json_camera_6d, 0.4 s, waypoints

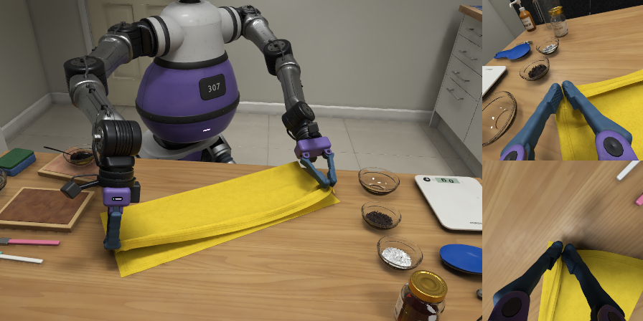R -256 160 768, -13 97 22, -37 -25 89, 2. L 216 52 960, 28 82 -50, -95 15 -28, 2. Camera 1356, 2 -85 -53
{"right": {"position": [-0.256, 0.160, 0.768], "rotation": [-0.920, -0.033, -0.391, -0.371, -0.249, 0.894], "gripper": 0.002}, "left": {"position": [0.216, 0.052, 0.960], "rotation": [0.154, -0.554, -0.818, -0.947, 0.155, -0.282], "gripper": 0.002}}

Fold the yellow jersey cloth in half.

{"right": {"position": [-0.258, 0.177, 0.780], "rotation": [-0.920, -0.033, -0.390, -0.371, -0.248, 0.895], "gripper": 0.006}, "left": {"position": [0.216, 0.069, 0.973], "rotation": [0.158, -0.553, -0.818, -0.944, 0.158, -0.289], "gripper": 0.005}}
